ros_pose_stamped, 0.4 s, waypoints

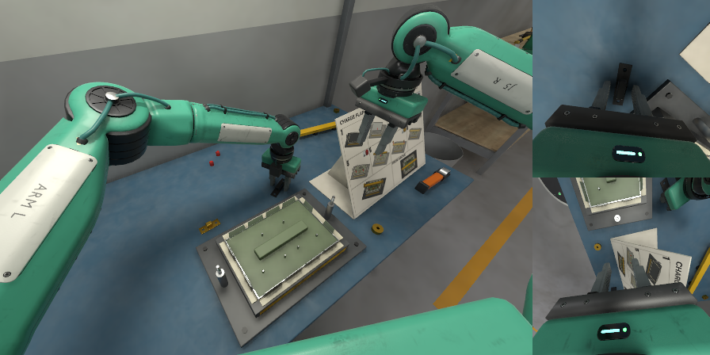R 483 -320 1111, 0 0 -100, 92 40 0, 39. L 605 -145 877, 0 0 -100, -63 -77 0, 40. Base. Head -10 45. Camera 136 -17 1399, 69 -12 -71, -17 -98 0
right_pose: {position: {x: 0.4831, y: -0.3205, z: 1.1113}, orientation: {x: -0.547, y: -0.837, z: -0.001, w: 0.001}}
right_gripper: {position: 0.0392}
left_pose: {position: {x: 0.6054, y: -0.1448, z: 0.8765}, orientation: {x: -0.942, y: 0.336, z: 0.000, w: 0.001}}
left_gripper: {position: 0.0402}
base: {forward: 0.0000, left: 0.0000, turn_left: 0.000}
head: {pan: -0.176, tilt: 0.786}

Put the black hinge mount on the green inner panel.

right_pose: {position: {x: 0.4832, y: -0.3206, z: 1.1112}, orientation: {x: -0.547, y: -0.837, z: -0.001, w: 0.001}}
left_pose: {position: {x: 0.6050, y: -0.1447, z: 0.8769}, orientation: {x: -0.942, y: 0.336, z: -0.001, w: 0.001}}
left_gripper: {position: 0.0000}
base: {forward: 0.0000, left: 0.0002, turn_left: 0.000}
head: {pan: -0.175, tilt: 0.786}
